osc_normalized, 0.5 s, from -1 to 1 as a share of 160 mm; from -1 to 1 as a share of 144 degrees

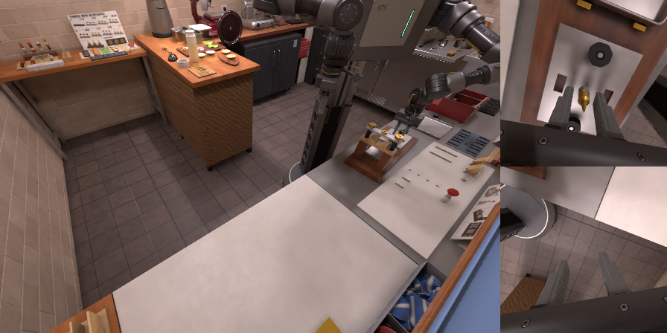R 432 -350 1182, 0 0 -100, 89 -45 0, 42. L 303 176 928, 0 -1 -100, -77 -64 1, 29. Base. Camera 1112 -696 1580, -70 8 -71, 10 99 0

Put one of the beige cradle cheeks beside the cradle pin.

[0.000, 0.000, 0.000, 0.000, 0.000, 0.000, 0.24, 0.063, 0.053, 0.328, 0.000, -0.003, 0.022, -0.08, 0.000, 0.000, 0.000]
